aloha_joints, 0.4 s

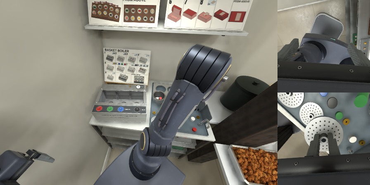R joints 44 -2 -45 120 -2 41 -86, 61 -519 165, 0 0 -100, -4 -100 0, 17. L joints -42 -11 -4 113 -16 91 60, 250 157 381, 0 0 -100, 34 -94 0, 110. Torso joints 592. Base. Head -47 48. Camera 24 -58 764, 46 -49 -74, -73 -68 0
[-0.732, -0.201, -0.064, 1.975, -0.287, 1.587, 1.042, 1.00, 0.763, -0.027, -0.789, 2.087, -0.040, 0.719, -1.494, 0.16, 0.592, 0.000, 0.000, 0.000, -0.819, 0.839]

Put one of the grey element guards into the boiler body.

[-0.731, -0.201, -0.065, 1.975, -0.286, 1.587, 1.041, 1.00, 0.611, -0.151, -0.521, 2.082, -0.283, 0.888, -1.129, 0.00, 0.592, 0.000, 0.000, 0.000, -0.819, 0.839]
